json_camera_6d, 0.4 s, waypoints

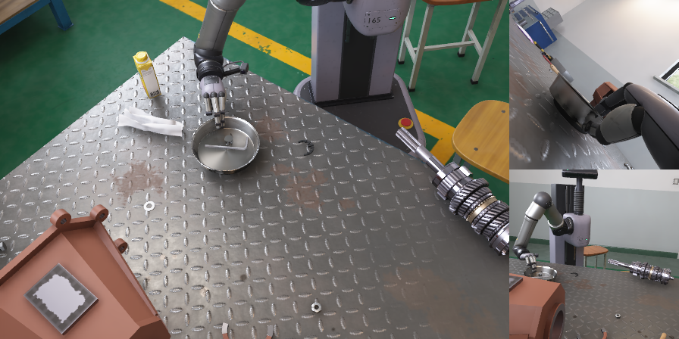R -75 -105 1195, 12 98 13, 5 13 -99, 0, tips 9 33 103, 15 43 104, 5 44 106, -8 37 47. Camera 930, -8 -59 -80
{"arm": {"position": [-0.075, -0.105, 1.195], "rotation": [0.992, -0.121, 0.033, 0.049, 0.129, -0.990], "gripper": 0.000, "thumb": [0.009, 0.033, 0.103], "index": [0.015, 0.043, 0.104], "middle": [0.005, 0.044, 0.106], "ring": [-0.008, 0.037, 0.047]}}

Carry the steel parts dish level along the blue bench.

{"arm": {"position": [-0.081, -0.106, 1.200], "rotation": [0.992, -0.121, 0.033, 0.048, 0.123, -0.991], "gripper": 0.000, "thumb": [0.017, 0.061, 0.088], "index": [0.016, 0.031, 0.099], "middle": [0.003, 0.025, 0.091], "ring": [-0.008, 0.036, 0.047]}}
